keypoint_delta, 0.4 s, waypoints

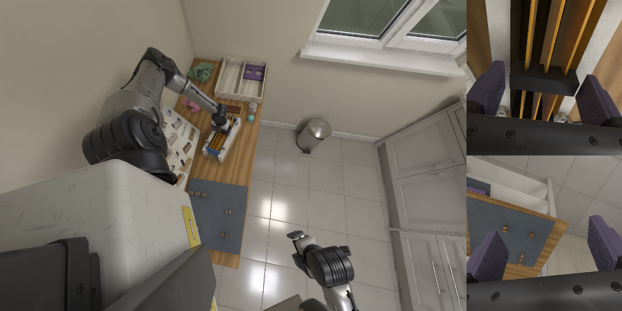R 229 616 -111, 0 100 0, 34 0 -94, 94. L -69 828 484, 0 100 1, 91 0 -41, 84. Base. Head 70 69. Camera 1806, 0 93 36, 100 0 0

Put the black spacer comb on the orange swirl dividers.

R500500500 L500420481500500498500500498 B500500500
